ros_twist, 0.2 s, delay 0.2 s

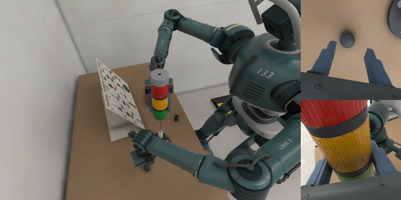R 469 15 297, 21 93 -30, 98 -22 1, 57. L 556 106 68, 0 -5 -100, -97 -23 1, 48. Base. Camera 571 388 757, -12 -67 -73, -97 23 -5

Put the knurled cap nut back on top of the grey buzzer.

right_twist: {linear: {x: 0.000, y: 0.000, z: 0.000}, angular: {x: 0.00, y: 0.00, z: 0.00}}
right_gripper: {position: 0.049}
left_twist: {linear: {x: 0.000, y: 0.000, z: 0.000}, angular: {x: 0.04, y: 0.01, z: 0.01}}
left_gripper: {position: 0.048}
cmd_vel: {linear: {x: 0.000, y: 0.000}, angular: {z: 0.00}}
